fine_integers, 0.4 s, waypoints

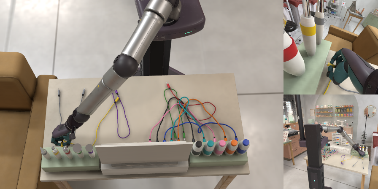R 431 -592 829, 35 -10 -93, -27 -96 0, 0, tips 17 36 106, 19 56 108, 7 46 62, -10 43 56, -22 42 51. Base. Camera 1097 -319 2581, -44 8 -90, 22 98 -1
43070,-59172,82867,30130,-4153,5702,0,1737,3568,10577,1863,5577,10761,678,4556,6234,-1006,4317,5588,-2194,4174,5069,0,0,0

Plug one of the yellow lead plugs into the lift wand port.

43799,-59323,83029,30140,-4091,5734,15,2046,5527,9361,2290,3767,9541,682,4512,6226,-1045,4362,5554,-2172,4234,5075,86,36,4
